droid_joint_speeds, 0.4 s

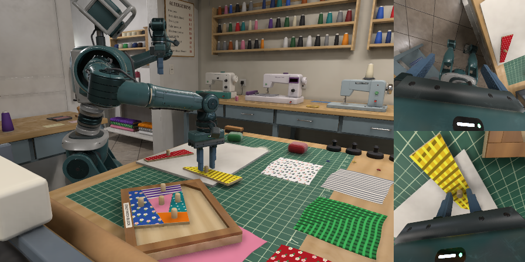R joints 49 81 -62 103 -99 79 -87, 389 -442 878, 0 0 -100, -95 -32 0, 33. L joints 108 27 -66 120 -58 108 -79, 279 74 1171, 0 0 -100, 0 -100 0, 110. Torso joints 404. Base. Camera 202 -1263 1201, 18 95 -24, 98 -19 -1

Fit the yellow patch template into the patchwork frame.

[0.19, 0.01, -0.24, -0.01, 0.02, -0.06, 0.00, 0.70, 0.00, 0.00, 0.00, 0.00, 0.00, 0.00, 0.00, 0.00, -0.001, 0.000, 0.000, 0.000]
